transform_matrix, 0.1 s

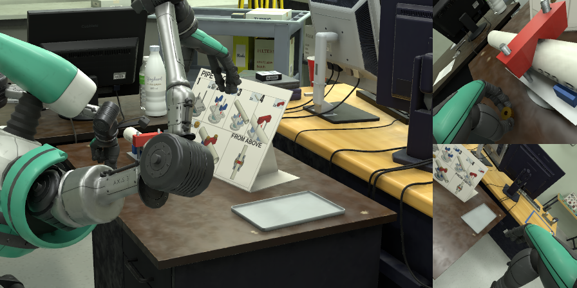R 429 -285 385, 0 0 -100, 100 0 0, 96, tips 15 -12 123, 21 106 124, 4 106 125, -13 107 122, -28 104 102. L 568 297 25, 0 0 -100, -46 -89 0, 17, tips 15 -31 124, 24 -63 125, 6 -64 125, -11 -43 56, -22 -42 51. Base. Camera -452 -1378 700, 62 73 -29, 77 -64 0
right matrix: 0.000 1.000 0.000 0.429 1.000 0.000 0.000 -0.285 0.000 0.000 -1.000 0.385; gripper: 0.096; thumb: 0.015 -0.012 0.123; index: 0.021 0.106 0.124; middle: 0.004 0.106 0.125; ring: -0.013 0.107 0.122; little: -0.028 0.104 0.102
left matrix: 0.888 -0.461 -0.003 0.568 -0.461 -0.888 0.004 0.297 -0.004 -0.002 -1.000 0.025; gripper: 0.017; thumb: 0.015 -0.031 0.124; index: 0.024 -0.063 0.125; middle: 0.006 -0.064 0.125; ring: -0.011 -0.043 0.056; little: -0.022 -0.042 0.051
base: 0.000 0.000 0.000

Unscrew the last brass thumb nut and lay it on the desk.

right matrix: 0.000 1.000 0.000 0.429 1.000 0.000 0.000 -0.286 0.000 0.000 -1.000 0.385
left matrix: 0.889 -0.459 0.000 0.568 -0.459 -0.889 0.003 0.297 -0.002 -0.003 -1.000 0.018; gripper: 0.003; thumb: 0.017 -0.049 0.118; index: 0.022 -0.053 0.123; middle: 0.006 -0.056 0.122; ring: -0.011 -0.043 0.055
